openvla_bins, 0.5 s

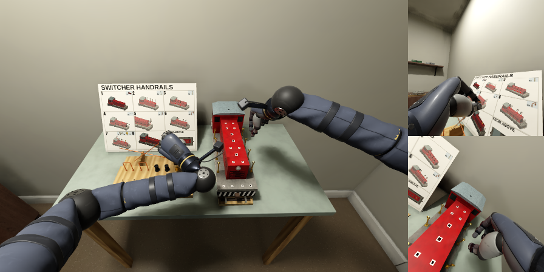R 179 -20 636, -5 72 69, -2 -69 72, 4, tips 15 32 125, 16 60 125, 6 43 74, -10 40 66, -21 39 59. L -119 -3 633, -27 -28 92, 70 60 39, 0, tips 15 -43 125, 16 -54 126, 7 -44 67, -10 -41 60, -22 -40 54. Base. Camera 1375, 0 -76 -65

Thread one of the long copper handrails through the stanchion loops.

128 128 128 128 128 128 12 128 128 128 128 128 128 128 128 128 128 128 128 128 128 128 129 126 125 138 118 128 0 128 128 128 128 128 128 128 128 128 128 128 128 128 128 128 128 128 128
